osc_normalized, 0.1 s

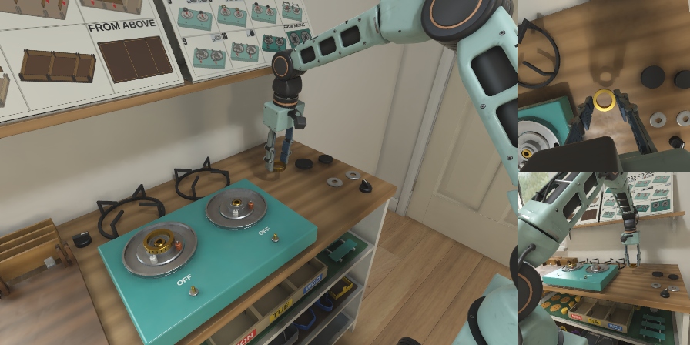R 645 -88 861, 14 0 -99, 0 -100 0, 47. Base. Camera 101 426 1291, 66 -53 -53, -64 -77 -2

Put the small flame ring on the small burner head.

[-0.049, 0.122, 0.032, 0.000, 0.000, 0.000, 0.45, 0.000, 0.000, 0.000]
